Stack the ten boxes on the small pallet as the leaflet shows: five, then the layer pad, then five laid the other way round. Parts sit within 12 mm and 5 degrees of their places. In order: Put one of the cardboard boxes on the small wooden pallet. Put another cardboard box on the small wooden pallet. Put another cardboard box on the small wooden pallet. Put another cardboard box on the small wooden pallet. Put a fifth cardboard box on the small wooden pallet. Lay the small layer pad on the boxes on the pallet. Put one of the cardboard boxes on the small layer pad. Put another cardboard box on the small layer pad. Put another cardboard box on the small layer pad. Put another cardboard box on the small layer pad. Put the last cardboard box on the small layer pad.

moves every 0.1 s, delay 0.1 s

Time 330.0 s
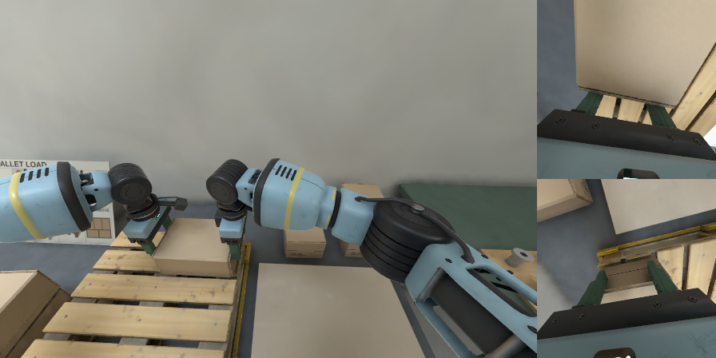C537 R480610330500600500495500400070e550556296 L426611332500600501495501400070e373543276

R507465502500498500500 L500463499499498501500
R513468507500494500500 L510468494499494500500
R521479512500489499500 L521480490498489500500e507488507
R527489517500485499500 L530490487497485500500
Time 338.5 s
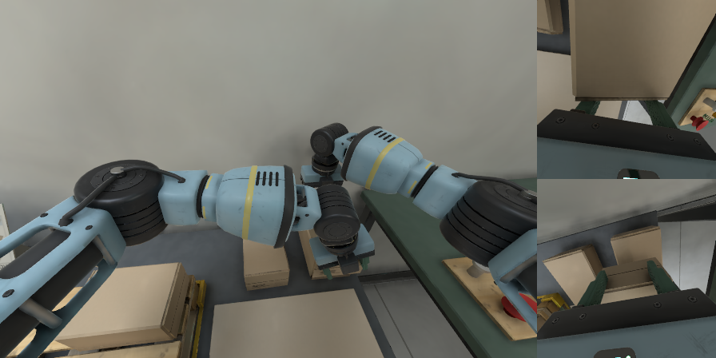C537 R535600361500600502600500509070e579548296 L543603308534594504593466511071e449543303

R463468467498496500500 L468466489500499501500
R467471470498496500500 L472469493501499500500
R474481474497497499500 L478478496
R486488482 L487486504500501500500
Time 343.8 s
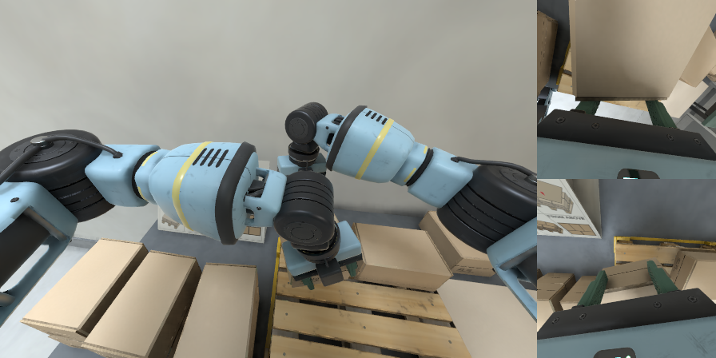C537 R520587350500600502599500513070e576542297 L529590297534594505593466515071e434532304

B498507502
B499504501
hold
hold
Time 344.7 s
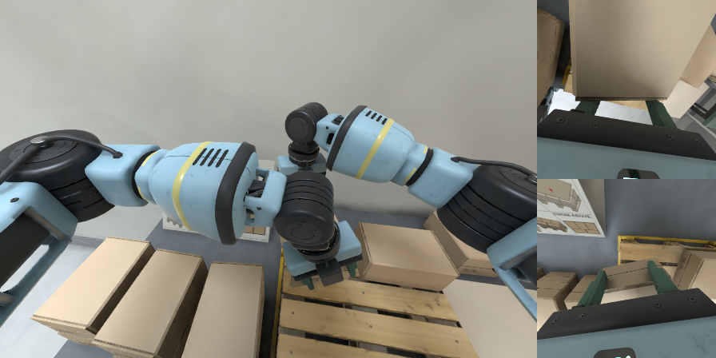C537 R519587350500600502599500513070e576542297 L529590297534594505593466515071e434532304

R509500494498513500500 L486499514501515501500
R511500493498515500500 L484498515502518500500
R512500492498517500500 L484498515501520500500
R511501491498517500500 L485499516501520500500
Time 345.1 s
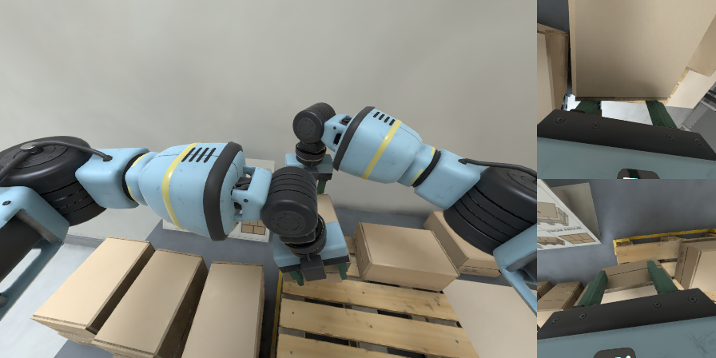C537 R525587351500600502600500494070e579543297 L524591298534594498594466496071e429535304

R510501491498517500500 L486498518501519499500
R509501490498516501500 L486498519501519499500
R507500488498517501500 L487498519501519499500e492503499
R506500487498517501500e514500495 L488498519501519499500
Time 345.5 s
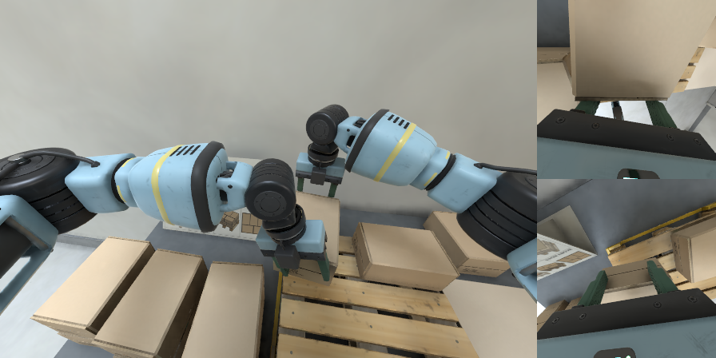C537 R533588352501600502594500466070e584544295 L517592301531594488589466470071e423539303

R505501486498516501500 L489498520501519499500
R504501486498516502500 L490499521501519499500
R503504485499516502500 L491502521501519499500
R501506485499516501500 L492503521501519499500
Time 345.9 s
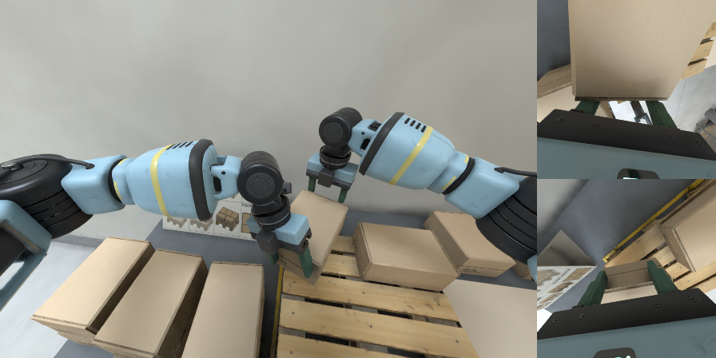C537 R540590350501600501580500440070e590545293 L510593305527594480577466446071e419541303

R500507484499516502500 L493505521501519499500
R499508484499516502500 L495505521501519500500
R498507484499515502500 L497505521500518500500
R497507483499516502500e509504495 L498506521500518499500
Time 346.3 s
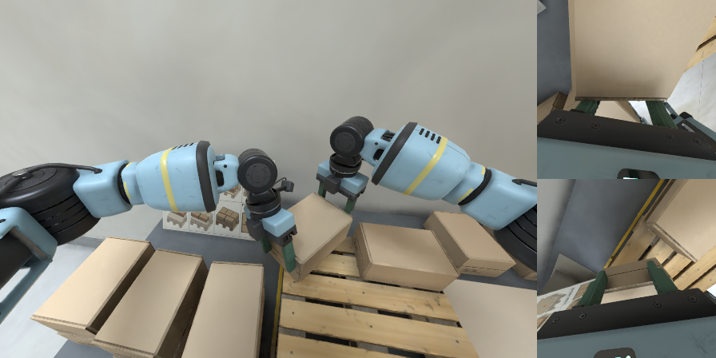C537 R545594347502600501560500420070e597548290 L504597312520594473558466426071e420545303

R495507483499516502500e509503495 L499505522501519499500
R494507484500516502500 L500505521501518499500
R493508484499515502500 L502506520500518499500
R492507484500515502500 L503505520500518499500
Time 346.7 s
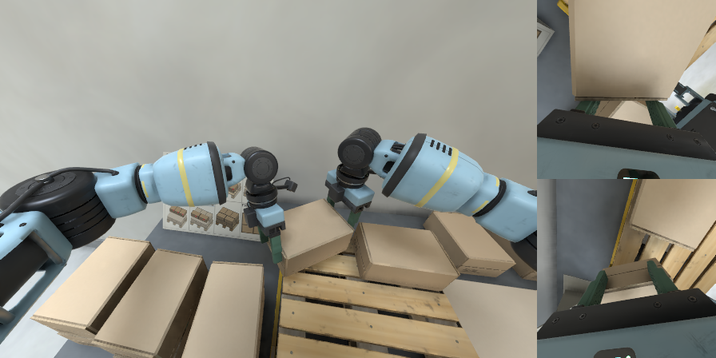C537 R549598342502600501535500406070e602550287 L500601320512594468535466413071e424547303

R491507484500516502500 L504506520500519500500
R490506484500516503500 L506506519500519500500
R490507485501515503500 L508505518500518499500e532497501
R489506486501515502500 L509505518500518499500
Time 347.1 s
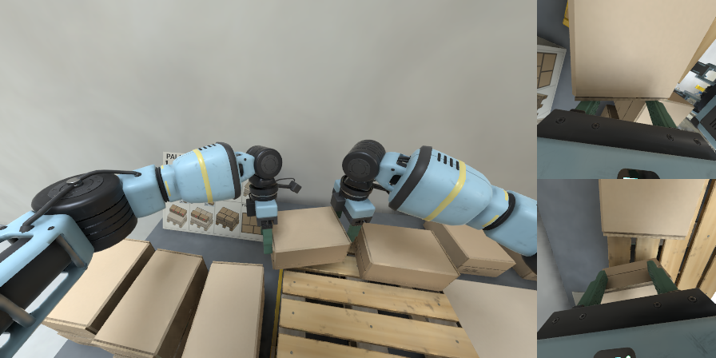C537 R551603336502600500508499400070e606554285 L497606329502594466510466407071e433549304

R488504489501513502500 L509503515500515500500
R488502491501509502500 L510502510500512500500
R489499495 L510500504
R489497498501499502500 L510498498500502499500
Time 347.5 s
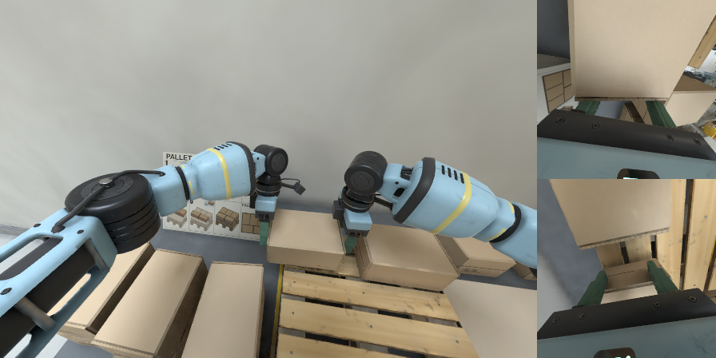C537 R551607332502600500485500401070e608556283 L497609336494594466488466407071e443549303

Re496496503 L509496497
hold
hold
hold
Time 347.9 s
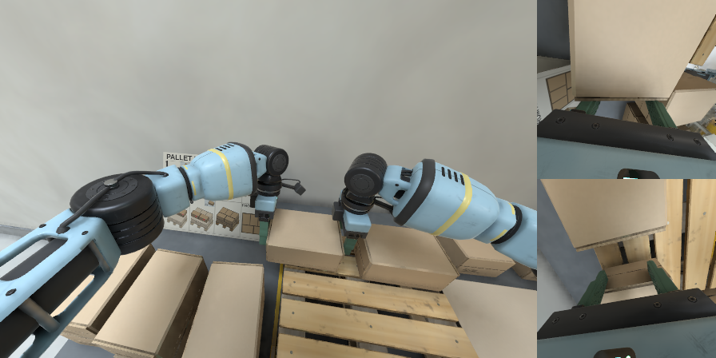C537 R550607332502600500483500401070e608556283 L497609337494594467487466407071e444550303

hold
R497496498 L518496496
R504497497 L525497494
R507500497 L527501493
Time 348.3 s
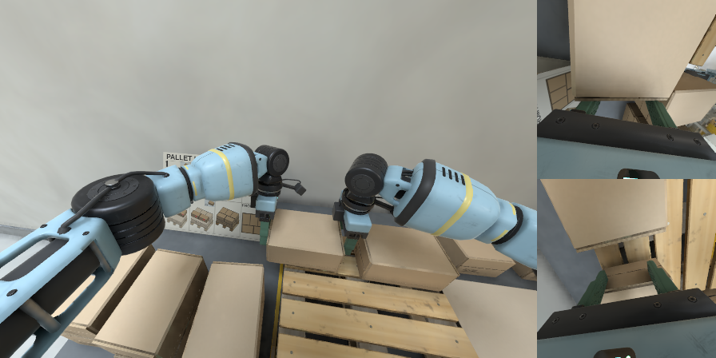C537 R552607331502600500483500401070e610556282 L498610337494594467486466407071e445550303

R504503497 L525504494
R499505498 L520505495
R495505499 L515505496
R492503499 L512504496
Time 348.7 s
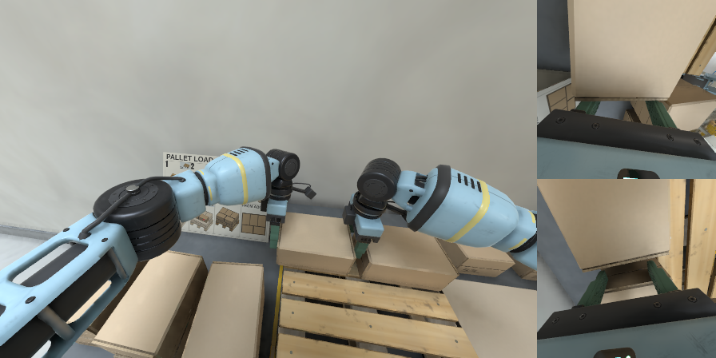C537 R558611330501600500483500401070e614558278 L505613336494594466486466407071e452552302

R491501500 L511502497
R490501500
hold
L511501496
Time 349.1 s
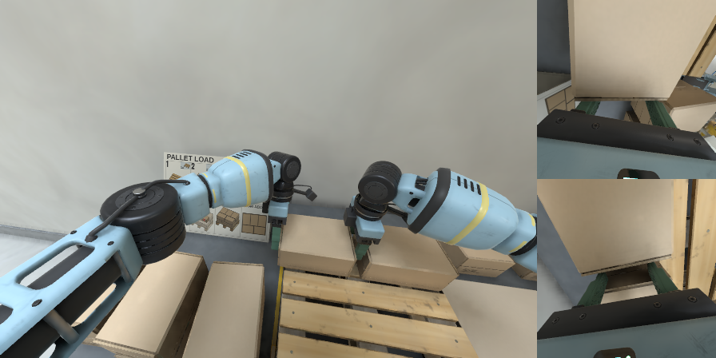C537 R558611331501600500483500401070e614558278 L505614336494594466487466407071e453553302

hold
R491502499 L510501496
R494503499 L508501497
R497505499 L505501497
R501501498 L502501498
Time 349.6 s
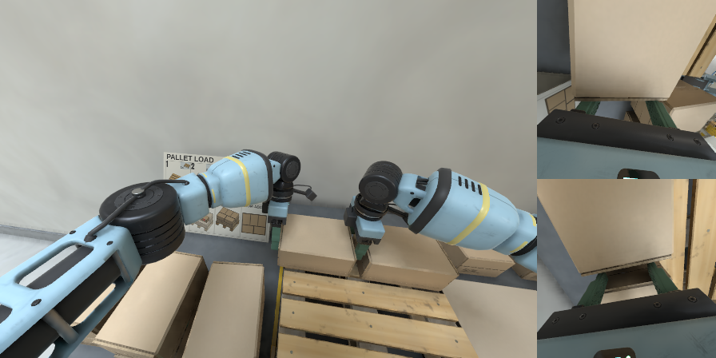C537 R558611330500600500483500401070e614558278 L505614336495594466487466407071e453553302

R504493498 L500500499
R505476498 L499500499
R504461500e504480501 L501500499
R504465500 L506500498
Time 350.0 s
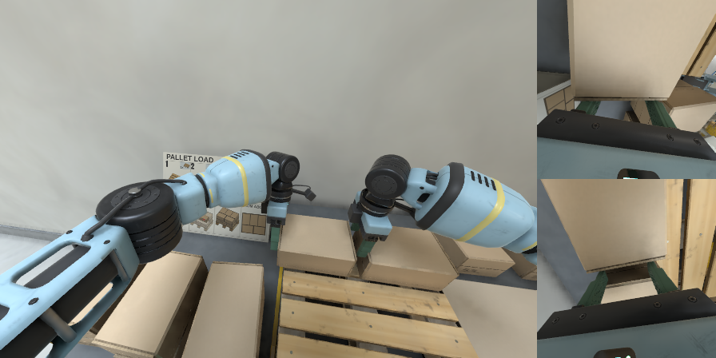C537 R559604330500600500485500401070e615556277 L504614336495594466487466407070e451553302

R506476499 L511500498
R510487498499500500500 L515500497
R512494499 L515500497
R513498498 L513501498
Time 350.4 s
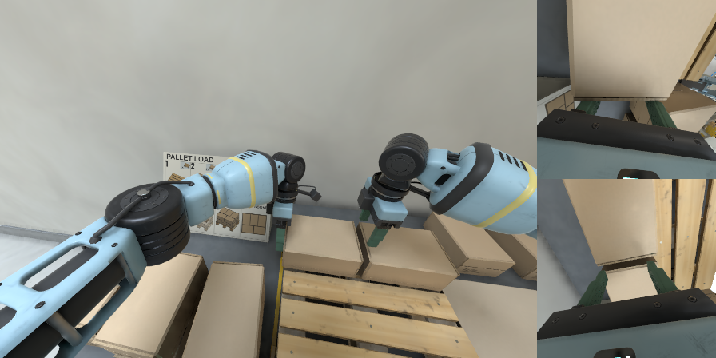C537 R563595329500600500485500401070e618550276 L509613335495594466487466407070e457553301

R512499498 L509500499
R508500499 L503497499
R504500500 L497491500
L495476501e491484505
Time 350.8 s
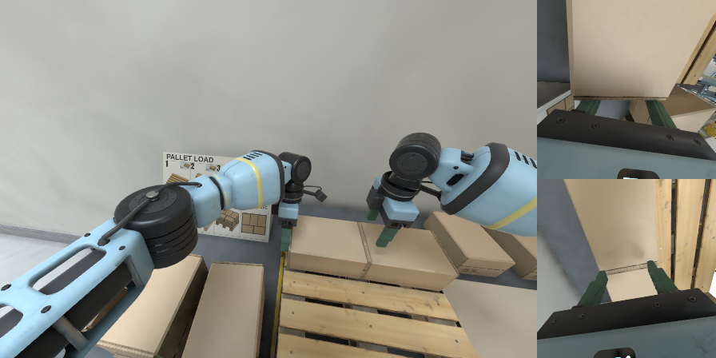C537 R567595329500600500486500401070e620550274 L511613334495594466486466407070e459553300

R499500499 L495463501
R495500496500497500500 L495460501501497500500
R491501492500493500500 L492467502501493500500
R483502487500488500500 L487481504502488500500
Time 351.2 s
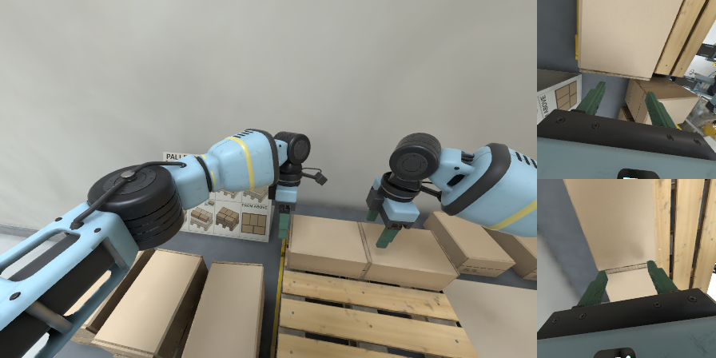C537 R565595327500600500491500400070e620550274 L508596335496594467491467406070e452543303

R477502482500484500500 L483494505503484500500
R473501480500482500500 L482501505503482500500
R472501479500482500500e493499507 L482502505503482500500e469498501
R472502479500482500500e491498508 L483502505503482500500e470497500
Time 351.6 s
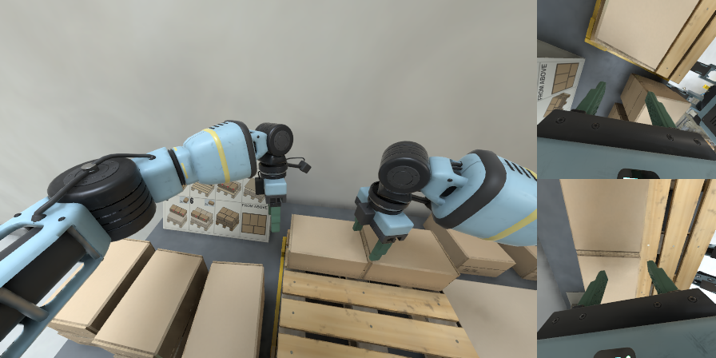C537 R556595319500600500513500401070e618551276 L502595337503596471512471405070e442543304

R471501480500481500500 L483502504503481500500e470498499
R471502481499481500500 L483503504503481501500
R470502481499482500500 L484502505503482501500
R470502480500482500500 L485501504503482501500
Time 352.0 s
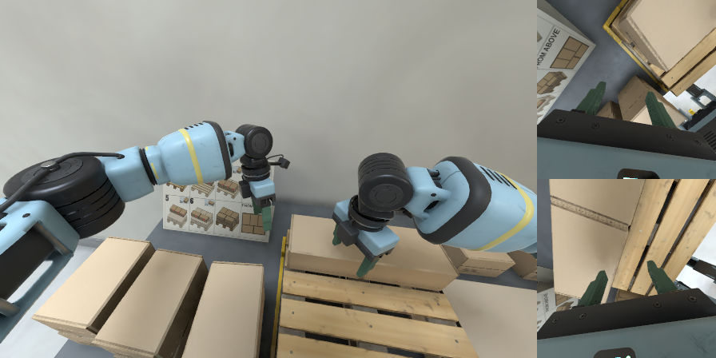C537 R541596310500600500544500410070e611552281 L493596339510597479543477412070e427542304

R470501481500481500500 L485501503503482501500
R469501482500481500500 L485501503503482502500
R467502482500482500500 L485502503503481502500
R467502482499482500500 L486502502502481502500
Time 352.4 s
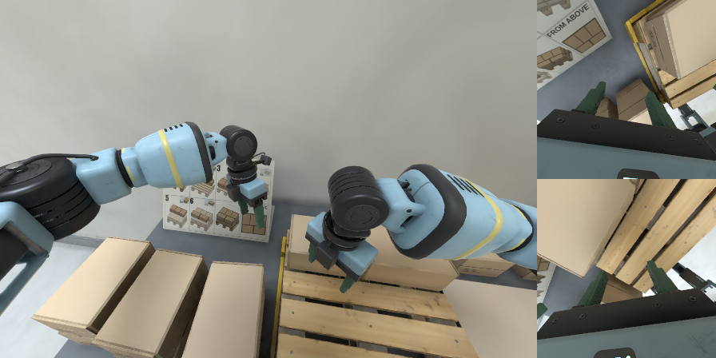C537 R529597302500600501565500424070e604553286 L487596340512598486563482425070e420542303

R467501483499482500500 L485502501502482502500e484494496
R467501483500482501500 L486501501502482503500
R467502484500481501500 L487501500502482503500
R466502484500481500500e467498512 L487502499502482503500
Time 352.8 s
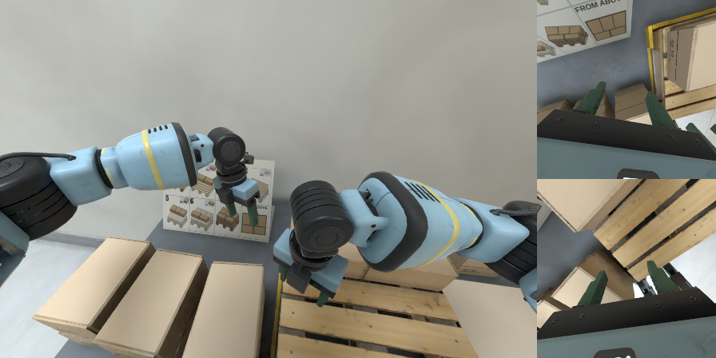C537 R514598295500600500584500445070e592554292 L481597341511599493583487446070e413540301

R465501485500482500500 L486502499502482503500
R465501485500482500500 L487502499501481503500
R466501486500481500500 L488501499501481503500
R465502487500481500500 L488501497501482503500
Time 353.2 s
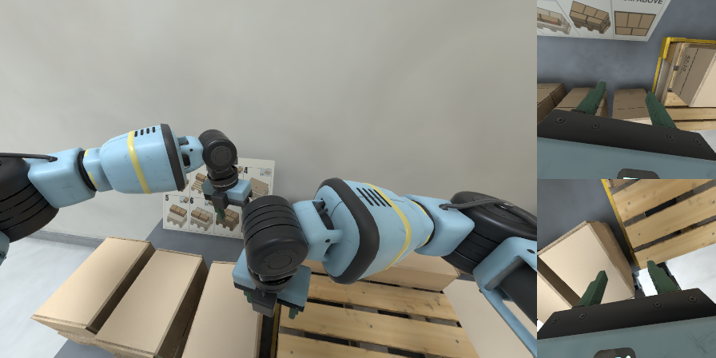C537 R499598288500600500596500471070e576553297 L475598340507600498595492471070e408539300

R464502487500482500500 L488501496501482503500e491493496
R464501488500482500500 L487502496500482503500
R466501489500482500500 L489501495500482503500
R471502491500485501500 L491502495500485503500
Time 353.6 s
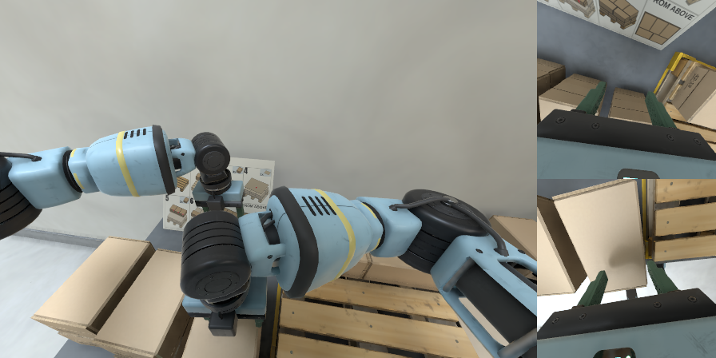C537 R483599283501600500600499499070e559553298 L470599339503600500600497499070e404537298

R478501493500489501500 L493501497500489502500
R488500496500494500500 L496500498500494501500
R496500499500498500500
hold
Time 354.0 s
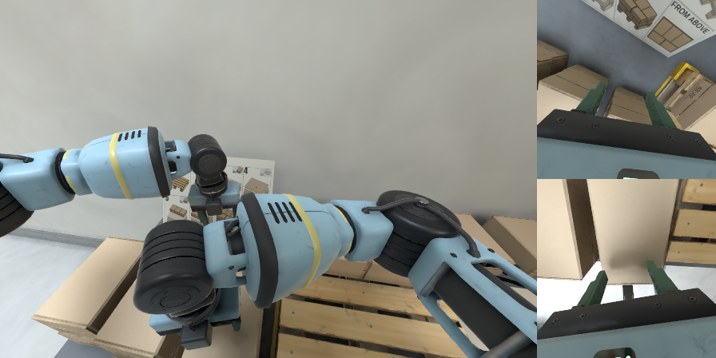C537 R475599280500600500599500514070e549553297 L467599337500600500599500513070e402537297

hold
B496502495
B485508481
B471516463
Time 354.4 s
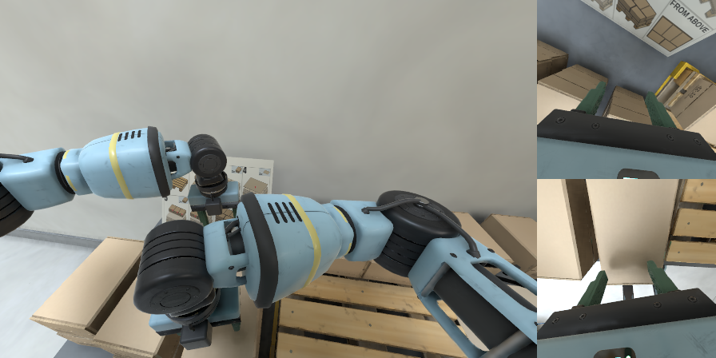C537 R475599280500600500599500514070e549553296 L467599337500600500599500513070e402537296

B461522450
B458523446
B462521450
B472515464
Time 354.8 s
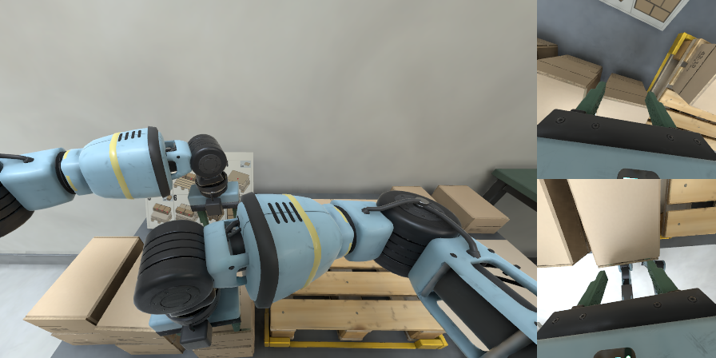C537 R475599280500600500599500514070e550553298 L467599338500600501599500513070e402537298

B487507482
hold
hold
hold
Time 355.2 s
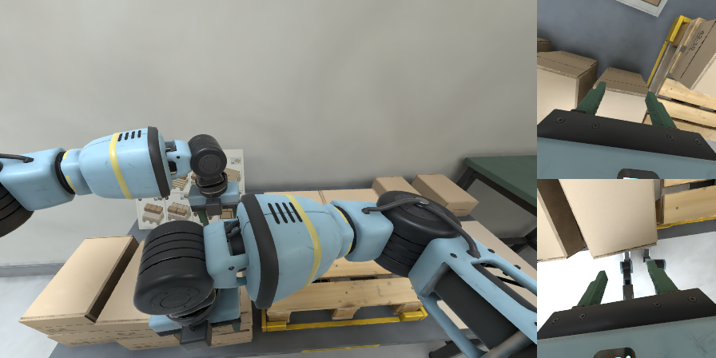C537 R475599280500600500599500514070e549553297 L467599337500600500599500513070e402537297

hold
hold
hold
hold
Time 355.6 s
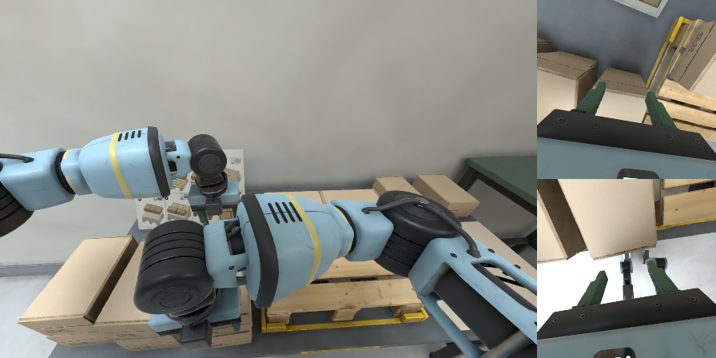C537 R475599280500600500599500514070e549553297 L467599337500600500599500513070e402537297

R499509501 L499509499
R498519500 L498518497
R499526500 L498525498500499500500
R500528501 L499528499
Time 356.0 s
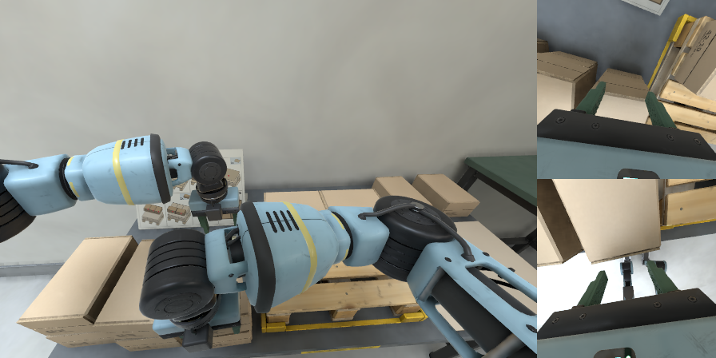C537 R475605280500600500599500514070e549555297 L467604337500600500599500513070e402539297

R500528502 L499529499
R500525502 L500525498
R499516504 L501516495
R499507508 L502508493e500500500
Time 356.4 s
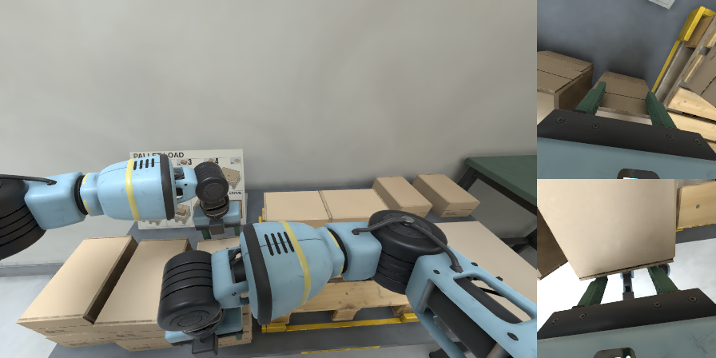C537 R475616281500600500599500514070e550562295 L467616336500600500599500514070e402545297

R499502510 L501504491
R499500511 L502503489499501500500
L502503489
R500500510
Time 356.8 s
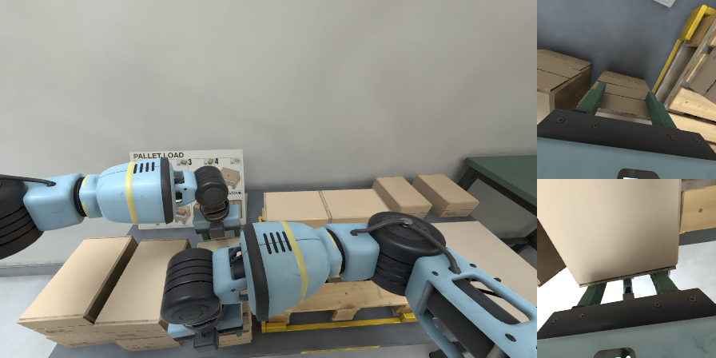C537 R474617283500600499599500514070e550563295 L467616335500600501599500515070e401545297

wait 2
R501493510 L504495490
R505486511 L508486489
R516480511501501500500 L521480489499502500500
R528479511501502500500e528486506 L535481489499503500500
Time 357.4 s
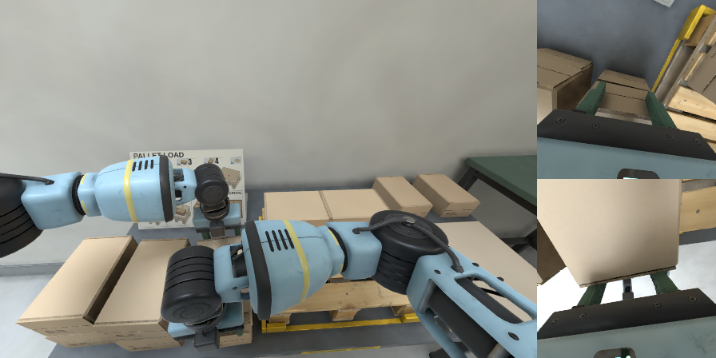C537 R476614282500600499599500514070e553561296 L469613335500600501599500515070e404543298

R537484511501503501500e538488504 L545487489499504500500
R541491511502503501500 L550494489498504500500
R543494511502503500500 L552497489498504500500
R544495510501503500500 L552498488499504499500e542499508
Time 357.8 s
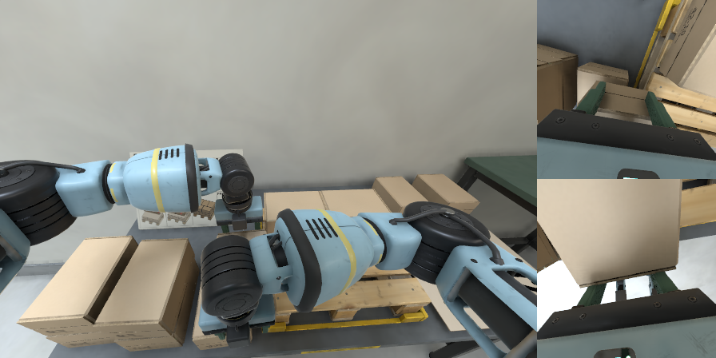C537 R492610282500600499599500511070e570559296 L486609335499600501599500512070e420543303

R544494510501503500500 L552497488499504499500e544498506
R543494511501503500500 L551497488499505500500e545500503
R536494511501503500500 L544497488e537501500
R527495510 L535498487499504499500e528501499
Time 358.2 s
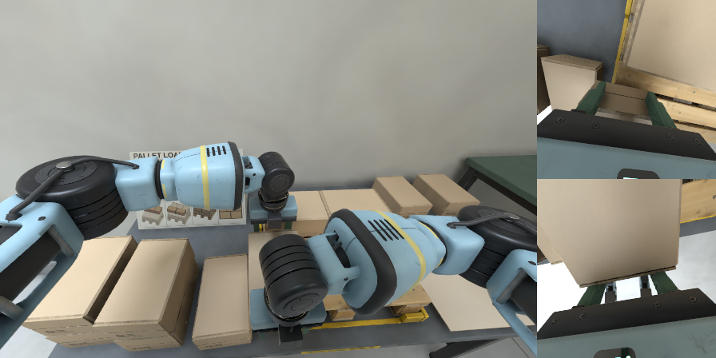C537 R509609282500600499600500508070e584558294 L504608335500600501600500509070e434542304

R514495510502502500500 L520499487
R504495511
L505499488
hold
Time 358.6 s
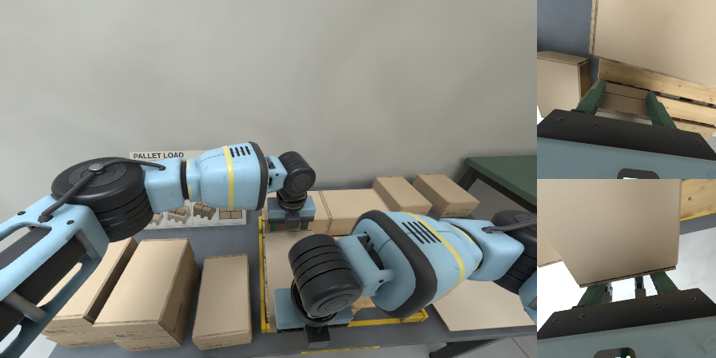C537 R516609282500600499600500507070e592558291 L512607335500600501600500508070e442543304

hold
R500500518501502500500 L505503495498503500500
R499504524501503500500 L505508501498504500500
R499508525 L505511502
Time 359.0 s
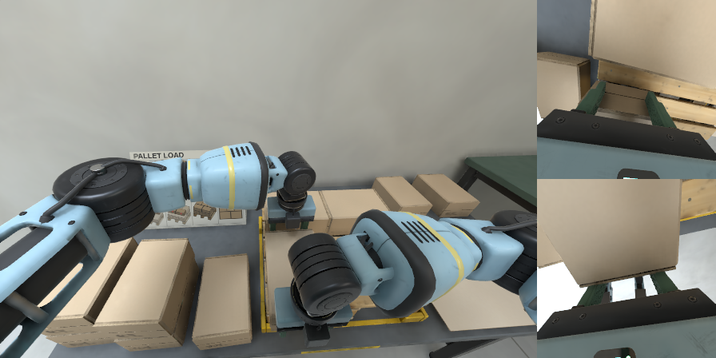C537 R516609283500600499600500506070e592558291 L512608336500600501600500507070e443543304

R500509523 L505512499499503500500
R500507518 L505510495
R500503514 L505507491
R501500512
